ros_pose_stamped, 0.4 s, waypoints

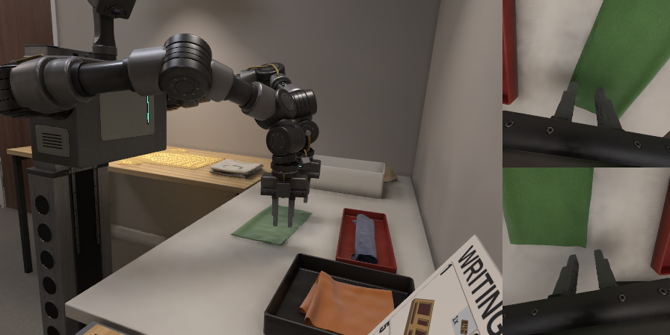R 606 10 850, 3 3 -100, 97 25 3, 25. L 595 217 853, 0 5 -100, -99 -13 -1, 28. Base. Camera 821 -760 1161, -36 91 -22, 92 38 5
right_pose: {position: {x: 0.6056, y: 0.0099, z: 0.8496}, orientation: {x: 0.612, y: 0.791, z: 0.021, w: 0.000}}
right_gripper: {position: 0.0253}
left_pose: {position: {x: 0.5951, y: 0.2167, z: 0.8532}, orientation: {x: -0.751, y: 0.660, z: 0.013, w: 0.018}}
left_gripper: {position: 0.0278}
base: {forward: 0.0000, left: 0.0000, turn_left: 0.000}

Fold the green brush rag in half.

right_pose: {position: {x: 0.5962, y: 0.0077, z: 0.8533}, orientation: {x: 0.487, y: 0.873, z: 0.017, w: -0.010}}
right_gripper: {position: 0.0264}
left_pose: {position: {x: 0.5528, y: 0.1995, z: 0.8566}, orientation: {x: -0.787, y: 0.616, z: 0.005, w: 0.031}}
left_gripper: {position: 0.0277}
